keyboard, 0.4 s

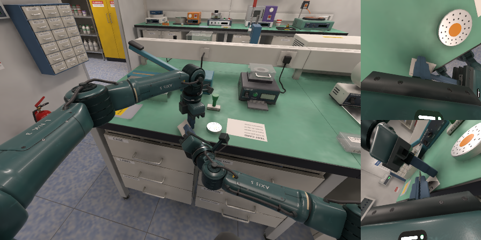R 27 384 440, -29 5 96, 71 68 18, 2. L 43 403 480, 1 100 0, 40 -1 -92, 0. Head 15 38. Camera 1267, 0 61 79, 100 0 0

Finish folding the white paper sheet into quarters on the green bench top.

R> d4 f4 w1 k3 e1 j7 x2
